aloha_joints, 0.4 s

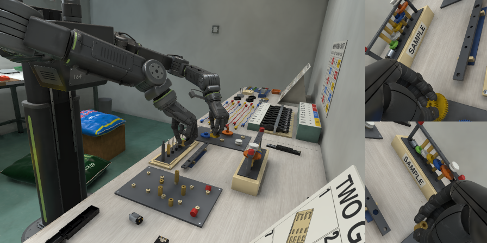R joints 103 39 -117 101 -115 43 -125, 579 -115 108, 0 -1 -100, 93 38 0, 5, tips 12 31 104, 20 48 105, 5 48 105, -8 35 50, -18 34 45. L joints 66 45 -76 91 70 -50 5, 588 158 48, 0 0 -100, -77 64 0, 6, tips 12 -31 104, 20 -49 105, 5 -49 105, -8 -35 50, -18 -34 46. Torso joints 658. Base. Camera 829 -677 377, -39 86 -33, 90 43 6
[1.155, 0.793, -1.324, 1.580, 1.225, -0.872, 0.089, 0.07, 0.012, -0.031, 0.104, 0.020, -0.049, 0.105, 0.005, -0.049, 0.105, -0.008, -0.035, 0.050, -0.018, -0.034, 0.046, 1.799, 0.675, -2.042, 1.761, -2.007, 0.757, -2.188, 0.06, 0.012, 0.031, 0.104, 0.020, 0.048, 0.105, 0.005, 0.048, 0.105, -0.008, 0.035, 0.050, -0.018, 0.034, 0.045, 0.658, 0.000, 0.000, 0.000]

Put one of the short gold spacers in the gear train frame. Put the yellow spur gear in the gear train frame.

[1.166, 0.802, -1.319, 1.612, 1.213, -0.894, 0.125, 0.00, 0.013, -0.037, 0.102, 0.019, -0.045, 0.104, 0.005, -0.047, 0.104, -0.008, -0.035, 0.050, -0.018, -0.034, 0.045, 1.797, 0.664, -2.037, 1.790, -2.032, 0.773, -2.150, 0.00, 0.012, 0.036, 0.102, 0.019, 0.046, 0.104, 0.005, 0.046, 0.104, -0.008, 0.035, 0.050, -0.018, 0.034, 0.045, 0.658, 0.000, 0.000, 0.000]
